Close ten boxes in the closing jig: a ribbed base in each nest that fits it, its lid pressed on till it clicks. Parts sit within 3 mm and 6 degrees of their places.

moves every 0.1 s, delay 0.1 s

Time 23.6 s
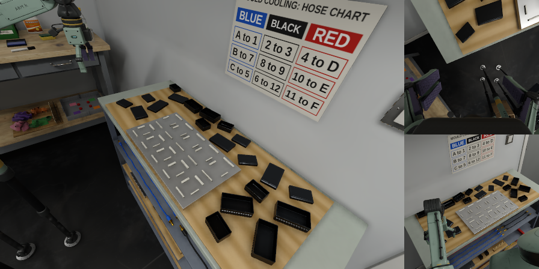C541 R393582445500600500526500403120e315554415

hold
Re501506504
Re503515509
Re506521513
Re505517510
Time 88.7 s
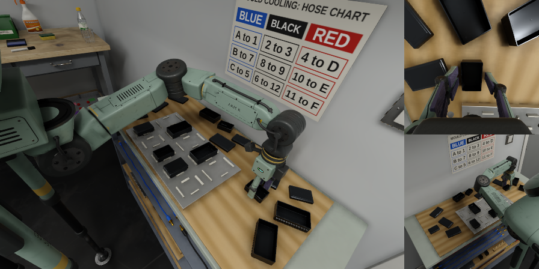C541 R559627336500600500423500436056e488565393

hold
hold
hold
hold
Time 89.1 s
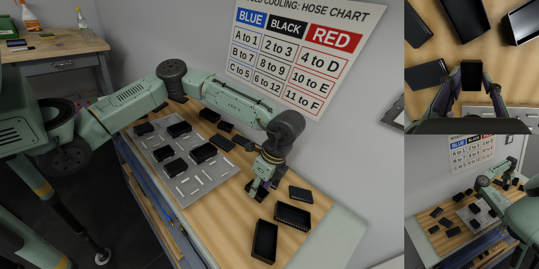C541 R559627336500600500423500436043e488565393

hold
hold
hold
hold
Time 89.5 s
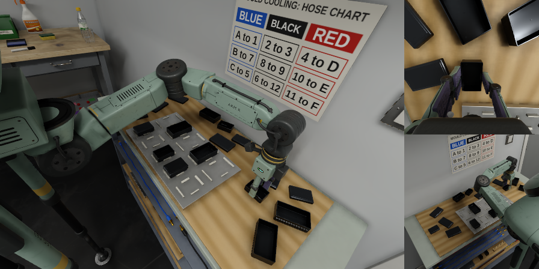C541 R559627336500600500423500436042e488565393

hold
R500489500
R498478500500498500500
R491471500500488500500
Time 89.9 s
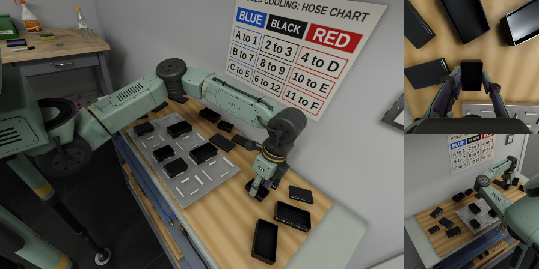C541 R559622336501600500424500435042e488563392

R482471500500477500500
R472476500500470500500e483490512
R464486500500468501500e480495516
R460495501500467501500e480503520
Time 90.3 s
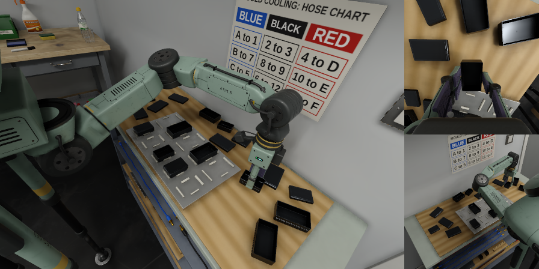C541 R550613336501600500450501414042e483559395

R460498500499468501500e479502519
R458500500499467501500e476497517
R458501500499468501500e479503516
R460501500500468501500e479502515
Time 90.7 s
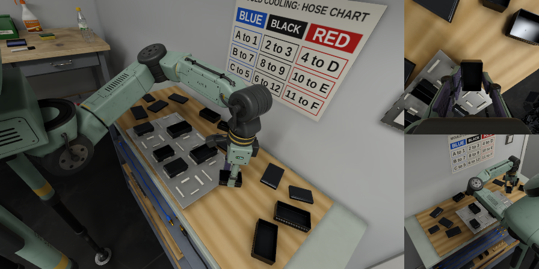C541 R533612337501600500495500400042e473558403

R459501499499467501500e477497513
R459501499499467501500e478503514
R460502500499469501500e478504513
R463506500499474501500
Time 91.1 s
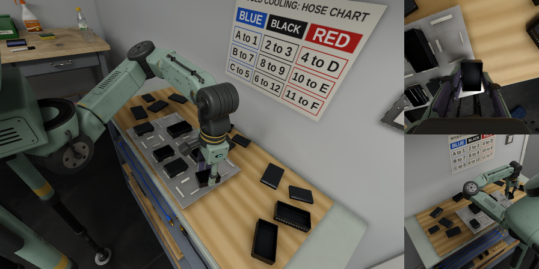C541 R515612337502600500542499409042e464558410

R470507500500482501500
R481507500500490501500
R493505500
R499504500
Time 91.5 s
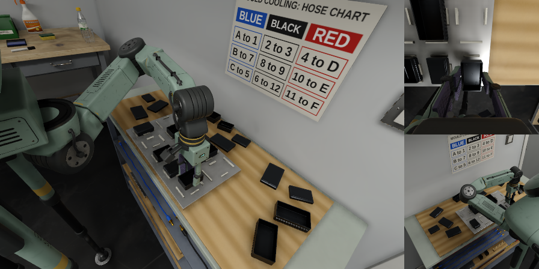C541 R505615338501600500561500421042e456558413

hold
R500501499
hold
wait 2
R500505500
